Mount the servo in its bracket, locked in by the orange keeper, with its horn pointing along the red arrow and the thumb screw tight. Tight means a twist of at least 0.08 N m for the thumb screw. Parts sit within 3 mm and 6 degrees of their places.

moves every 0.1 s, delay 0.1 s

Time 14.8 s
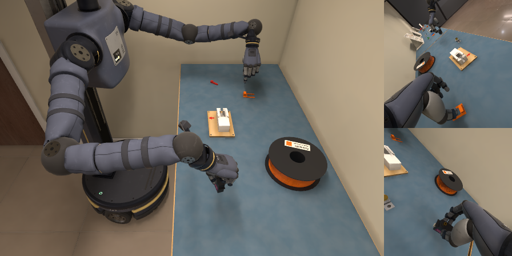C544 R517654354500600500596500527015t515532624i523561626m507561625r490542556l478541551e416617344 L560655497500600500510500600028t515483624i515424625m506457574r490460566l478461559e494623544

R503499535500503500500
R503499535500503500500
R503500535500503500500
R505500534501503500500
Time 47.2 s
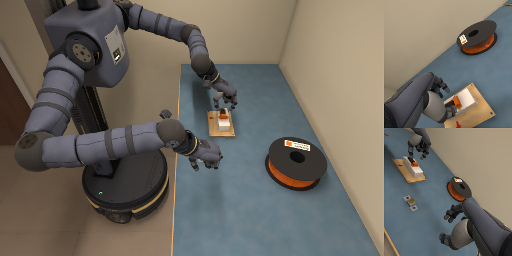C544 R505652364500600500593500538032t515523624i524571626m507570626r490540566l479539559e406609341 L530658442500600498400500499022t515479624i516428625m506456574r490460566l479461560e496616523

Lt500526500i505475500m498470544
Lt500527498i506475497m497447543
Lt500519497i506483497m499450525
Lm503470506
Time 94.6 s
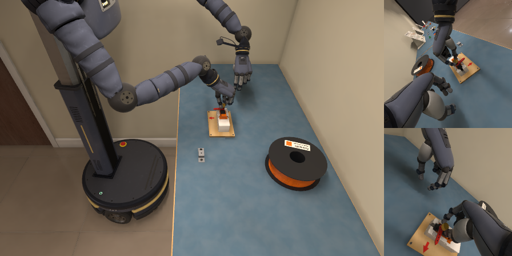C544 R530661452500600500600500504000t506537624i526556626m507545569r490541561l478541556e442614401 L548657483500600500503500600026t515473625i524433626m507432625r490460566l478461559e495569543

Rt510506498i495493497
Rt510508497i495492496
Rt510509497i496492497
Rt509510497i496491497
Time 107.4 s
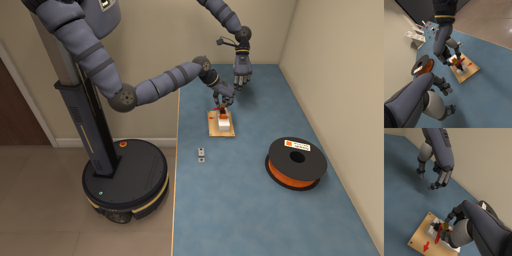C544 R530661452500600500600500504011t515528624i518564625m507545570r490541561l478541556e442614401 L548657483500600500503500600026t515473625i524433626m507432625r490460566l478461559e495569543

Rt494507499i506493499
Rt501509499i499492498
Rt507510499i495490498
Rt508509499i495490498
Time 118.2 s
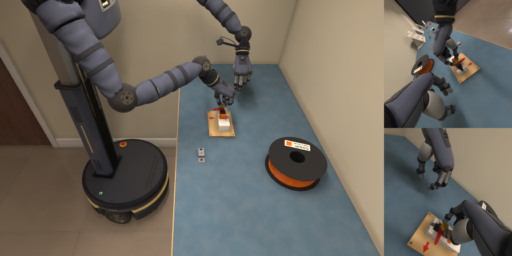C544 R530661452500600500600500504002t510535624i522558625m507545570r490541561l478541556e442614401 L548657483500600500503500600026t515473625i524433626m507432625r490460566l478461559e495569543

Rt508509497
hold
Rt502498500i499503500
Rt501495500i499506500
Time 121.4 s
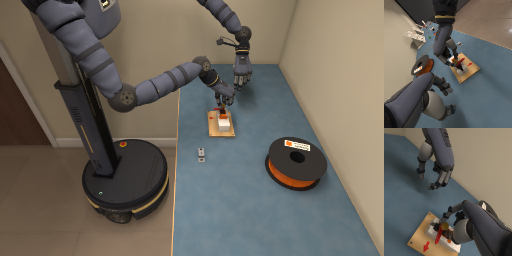C544 R530661452500600500600500504000t504537624i529556625m507545570r490541561l478541556e442614401 L548657483500600500503500600026t515473625i524433626m507432625r490460566l478461559e495569543

hold
hold
Ri497493497
hold
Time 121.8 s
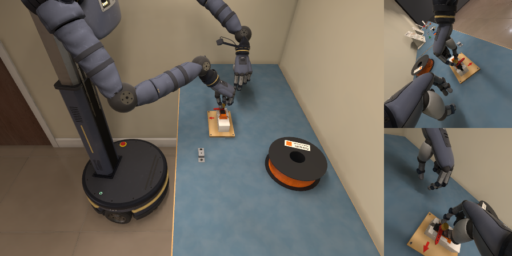C544 R530661452500600500600500504000t507537624i526556626m507545570r490541561l478541556e442614401 L548657483500600500503500600026t515473625i524433626m507432625r490460566l478461559e495569543

hold
hold
hold
Ri497493497
Rt505508498i496492497
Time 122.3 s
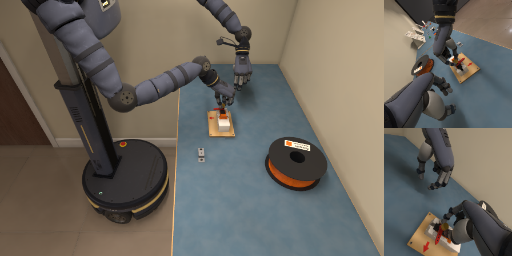C544 R530661452500600500600500504000t507536624i526556625m507545570r490541561l478541556e442614401 L548657483500600500503500600026t515473625i524433626m507432625r490460566l478461559e495569543

Rt502504499i498496498
Rt498499500i502501500
Rt497497500i504503500
Rt499496500i501504500
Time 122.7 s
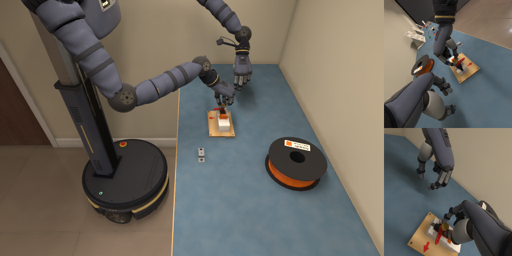C544 R530661452500600500600500504000t506536624i526557625m507545570r490541561l478541556e442614401 L548657483500600500503500600026t515473625i524433626m507432625r490460566l478461559e495569543

Rt504494500i496505500
Rt509494500i491505500
Rt511496500i490504500
Rt499501500i501500500
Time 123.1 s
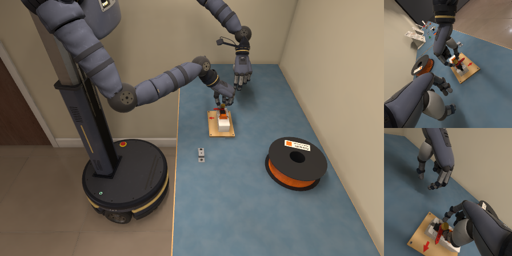C544 R530661452500600499600500504009t509530624i523563625m507545570r490541561l478541556e442614401 L548657483500600500503500600026t515473625i524433626m507432625r490460566l478461559e495569543

Rt501500500i497501500m500499503r500500502l500500501
Rt501499500m500499504l500500502
Rr500500502
R500500501i497501500r500500502
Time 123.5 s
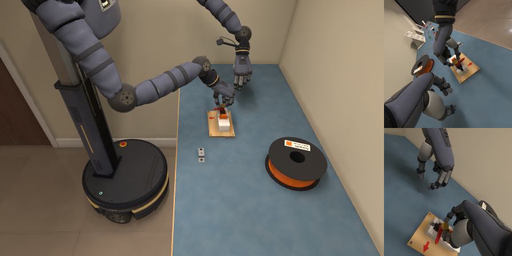C544 R530661452500600499600500504010t513529624i518565625m507544573r490541563l478541557e442614401 L548657483500600500503500600026t515473625i524433626m507432625r490460566l478461559e495569543

Rl500499501
R500500501i499500500
Rr500499502l501499502
hold
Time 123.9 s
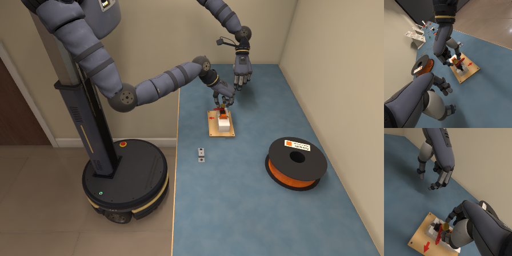C544 R530661452500600499600500504012t514528624i515565625m507544574r490541566l479539559e442614401 L548657483500600500503500600026t515473625i524433626m507432625r490460566l478461559e495569543

Rr500499501
Rt501501500i500499500
Rt501504500i500496500
Ri500496500
Ri500495500
Rt500501500i501495500
Ri500498499
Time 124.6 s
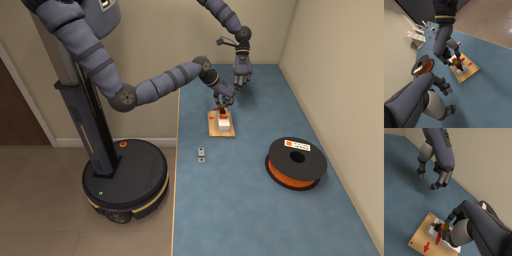C544 R530661452500600500600500504007t515531624i515562626m507544574r490540566l479539560e442614401 L548657483500600500503500600026t515473625i524433626m507432625r490460566l478461559e495569543

Rt500506499i501494498m500500498r500500498l500500498
Rt501508498i501493497m500500497r500500497
Rr500500497l501500497
Rt501508498i501492498m500500497r500500497
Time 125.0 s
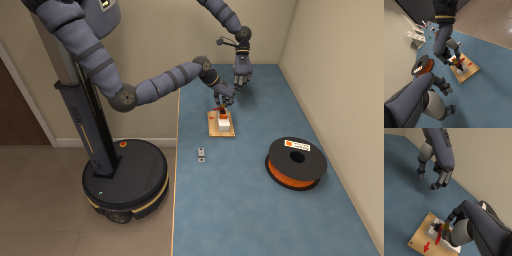C544 R530661452500600500600500504006t515532624i516560625m507544572r490540564l479539558e442614401 L548657483500600500503500600026t515473625i524433626m507432625r490460566l478461559e495569543

Rm500500497r500500497l501500497
Rm500500497r500500497
hold
Rm500500497r500501497l500500498
hold
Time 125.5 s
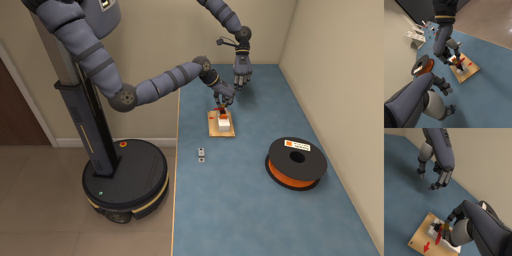C544 R530661452500600500600500504006t515532624i516560625m507544568r490540560l480539555e442614401 L548657483500600500503500600026t515473625i524433626m507432625r490460566l478461559e495569543

hold
Rt501508498m500500497r500501498l500501498
hold
hold
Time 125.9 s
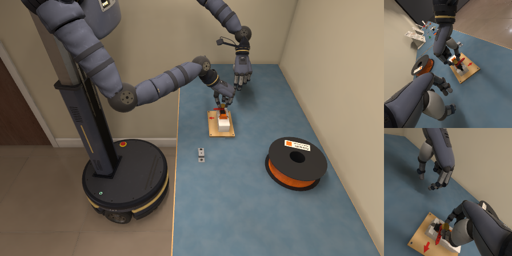C544 R530661452500600500600500504006t515532624i516560625m507544565r490541557l479540552e442614401 L548657483500600500503500600026t515473625i524433626m507432625r490460566l478461559e495569543

Rm499501499r499501499l500501499
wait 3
Rt501507498i501493498m500500501r500500501l500500501
Rt500497500i500503500m500500502r500499502
Rt499495500i500505500m500500503l500499502
Rt495496500i504504500r500500502l501499502
Rt491500500i509500500m500500502r500500502
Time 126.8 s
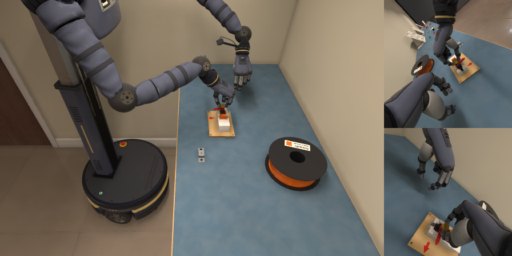C544 R530661452500600500600500504010t515530624i516563625m506545565r490541558l478541552e442614401 L548657483500600500503500600026t515473625i524433626m507432625r490460566l478461559e495569543

Rt488505500i512495500m500499502r500500502l501500502
Rt490507500i510494500
Rt496508500i503493500m500500502r500500502
Rt504509499i497491498l500500501
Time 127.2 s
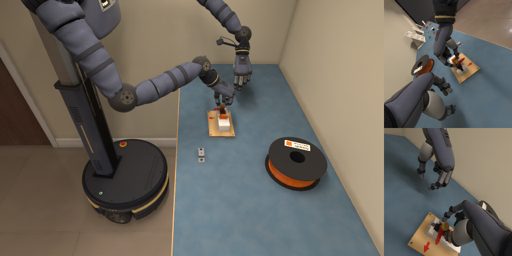C544 R530661452500600500600500504006t502532624i528560626m506544568r490541560l479540555e442614401 L548657483500600500503500600026t515473625i524433626m507432625r490460566l478461559e495569543

Rt508510499i494489497
Rt509506500i495493498
Rt508504500
Rt508504499i496494498m500500501
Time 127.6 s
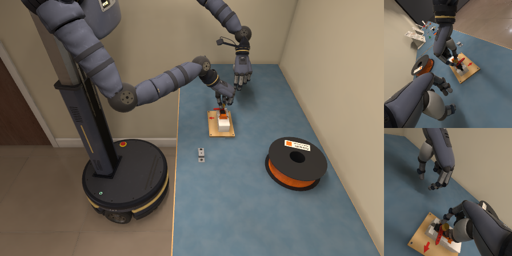C544 R530661452500600500600500504000t504538624i526555625m506545569r490541562l479540556e442614401 L548657483500600500503500600026t515473625i524433626m507432625r490460566l478461559e495569543

R500500500t509505498i496494497
Rt509505498i495494497
Rt509506498r500500501
Rt509507497i496493497
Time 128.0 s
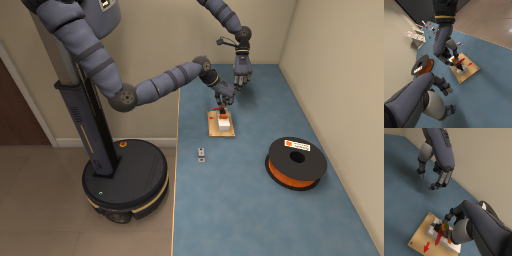C544 R530661452500600500600500504002t508535624i522557626m506545570r490541562l479540556e442614401 L548657483500600500503500600026t515473625i524433626m507432625r490460566l478461559e495569543

Rt509509497i497493497
Ri498492497
Rt503499500i498502500l500500501
Rt502496500i499504500
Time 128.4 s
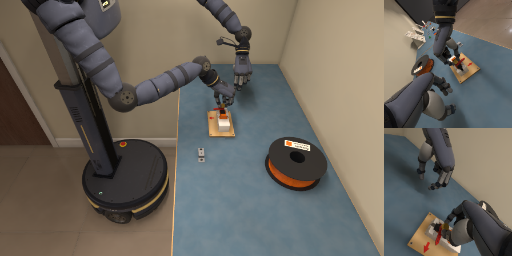C544 R530661452500600500600500504004t515533624i516559625m506545570r490541562l479540556e442614401 L548657483500600500503500600026t515473625i524433626m507432625r490460566l478461559e495569543

Rt501495500i499505500
Rt498496500i501504500
Rt492499500i506501500
Rt487503500i511497500
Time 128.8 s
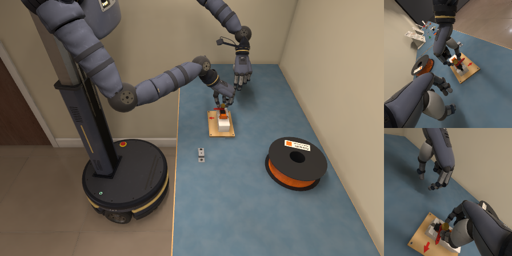C544 R530661452500600500600500504011t516528624i516564625m506545570r490541563l478540557e442614401 L548657483500600500503500600026t515473625i524433626m507432625r490460566l478461559e495569543

Rt487506500i512494500
Rt493507500i507493500
Rt501509499i500492499
Rt507510499i495490498
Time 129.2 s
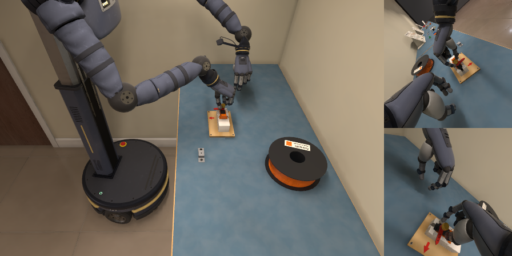C544 R530661452500600500600500504005t501533625i529559626m506545570r490541563l478540557e442614401 L548657483500600500503500600026t515473625i524433626m507432625r490460566l478461559e495569543

Rt508510499i494490497
Rt508505500i496494498
Rt508504499
Rt509504498i496495497
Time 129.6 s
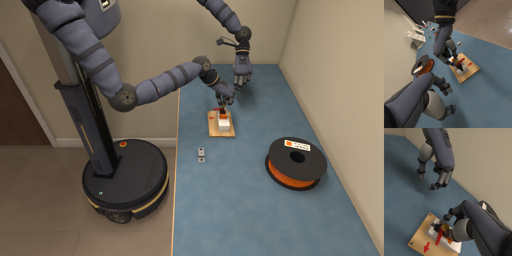C544 R530661452500600500600500504000t504538624i525555625m506545570r490541563l478540557e442614401 L548657483500600500503500600026t515473625i524433626m507432625r490460566l478461559e495569543

Rt509505498i495495497
Rt509506498i495494497
Rt509507498i495493497
Rt509508497
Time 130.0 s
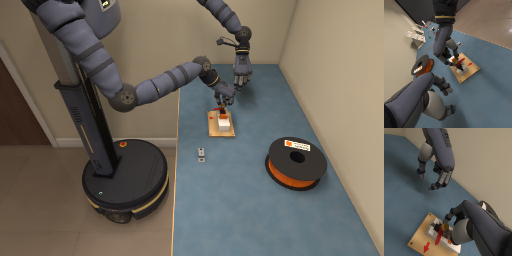C544 R530661452500600500600500504002t509534624i521558625m506545570r490541563l478540557e442614401 L548657483500600500503500600026t515473625i524433626m507432625r490460566l478461559e495569543

Rt508509497i497492497
hold
Rt503498500i499503500
Rt501495500i499506500
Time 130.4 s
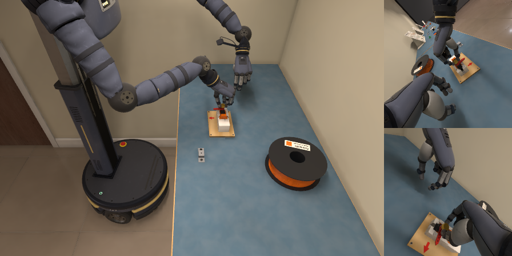C544 R530661452500600500600500504005t515533624i516559625m506545570r490541563l478540557e442614401 L548657483500600500503500600026t515473625i524433626m507432625r490460566l478461559e495569543

Rt500495500i500505500
Rt494497500i504503500
Rt489501500i510499500
Rt486505500i512495500
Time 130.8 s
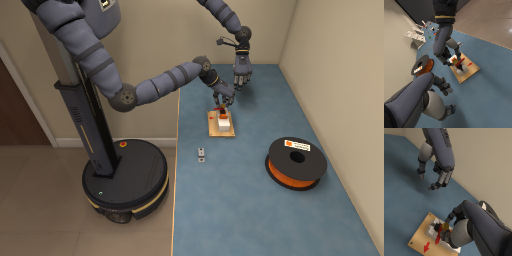C544 R530661452500600500600500504012t516528624i516564625m506545570r490541563l478540557e442614401 L548657483500600500503500600026t515473625i524433626m507432625r490460566l478461559e495569543

Rt491507500i509493500
Rt498508499i502493499
Rt505510499i497491498
Rt508510499i495490498
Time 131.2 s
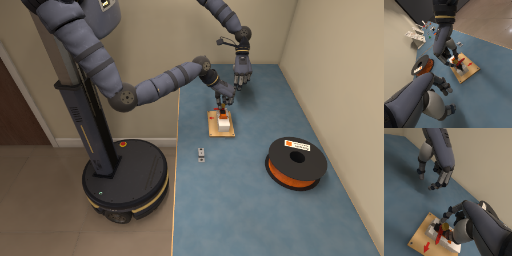C544 R530661452500600500600500504002t502534624i528558625m506545570r490541563l478540557e442614401 L548657483500600500503500600026t515473625i524433626m507432625r490460566l478461559e495569543

Rt508506500i496493499
Rt508505499i496494498
Ri496494497
Rt509505498i496494497
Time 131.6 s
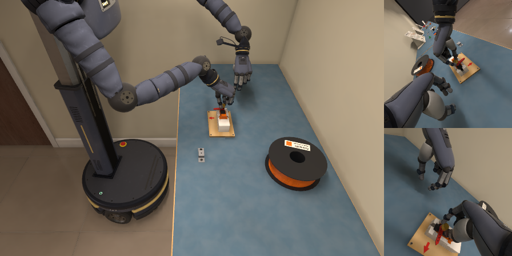C544 R530661452500600500600500504000t505537624i526556626m506545570r490541563l478540557e442614401 L548657483500600500503500600026t515473625i524433626m507432625r490460566l478461559e495569543

Rt509506498i495494497
Rt510507498i495494497
Rt510508498i495493497
Rt509509497
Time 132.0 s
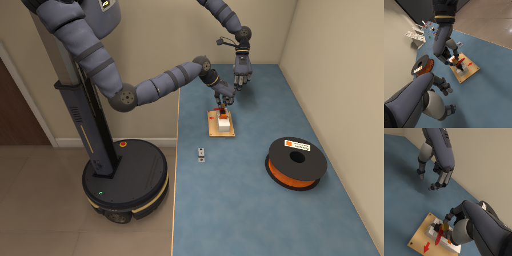C544 R530661452500600500600500504003t509534624i521559626m506545570r490541563l478540557e442614401 L548657483500600500503500600026t515473625i524433626m507432625r490460566l478461559e495569543

Ri498491497
Rt504499499i498501500
Rt503496500i499504500
Rt502495500i499505500
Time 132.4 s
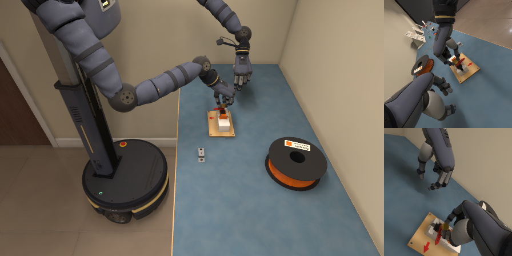C544 R530661452500600500600500504006t515532624i516560626m506545570r490541563l478540557e442614401 L548657483500600500503500600026t515473625i524433626m507432625r490460566l478461559e495569543

Rt497497500i502503500
Rt491500500i508501500
Rt487504500i512496500
Rt488507500i511494500
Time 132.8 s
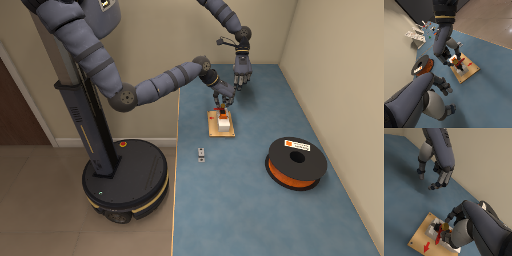C544 R530661452500600499600500504012t512528624i519564626m506545570r490541563l478540557e442614401 L548657483500600500503500600026t515473625i524433626m507432625r490460566l478461559e495569543

Rt494508499i505493499
Rt502509499i498492498
Rt508510499i495490498
Rt509506500i495492498
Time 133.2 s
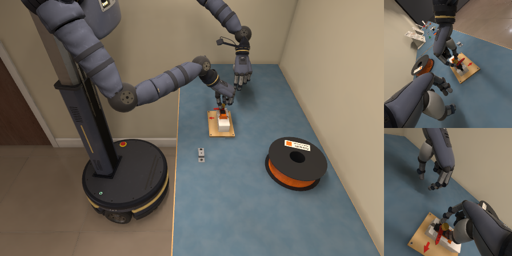C544 R530661452500600500600500504002t502535624i529558625m506545570r490541563l478540557e442614401 L548657483500600500503500600026t515473625i524433626m507432625r490460566l478461559e495569543

Ri496494498
Rt508505499
Rt508505498i496494497
Rt509505498i495494497
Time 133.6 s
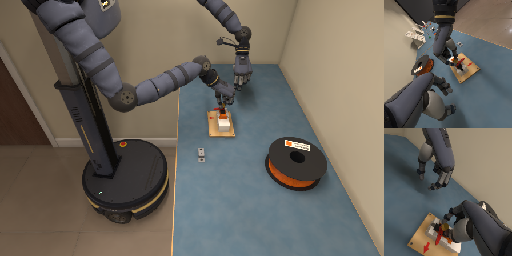C544 R530661452500600500600500504000t505537624i525556625m506545570r490541563l478540557e442614401 L548657483500600500503500600026t515473625i524433626m507432625r490460566l478461559e495569543

Rt510506498i495494497
Rt510507498i495493497
Rt510509497
hold
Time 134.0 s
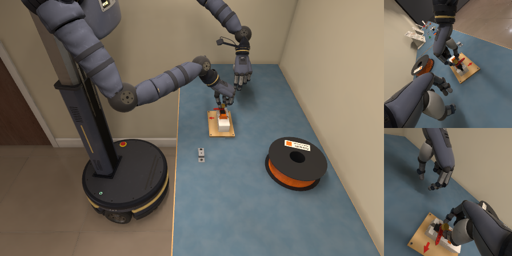C544 R530661452500600500600500504004t510533624i519559625m506545570r490541563l478540557e442614401 L548657483500600500503500600026t515473625i524433626m507432625r490460566l478461559e495569543

Rt504500499i498501500
Rt503497500i499503500
Rt502495500i499505500
Rt500496500i501504500
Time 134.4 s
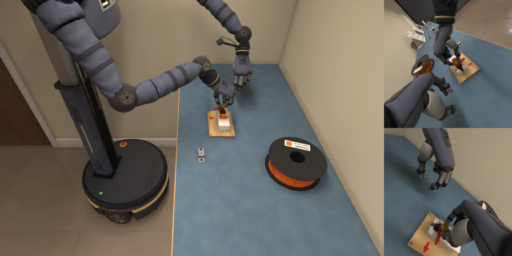C544 R530661452500600499600500504008t515531624i515561625m506545570r490541563l478540557e442614401 L548657483500600500503500600026t515473625i524433626m507432625r490460566l478461559e495569543

Rt493499500i505502500
Rt488503500i511498500
Rt487506500i512494500
Rt492507500i508493500
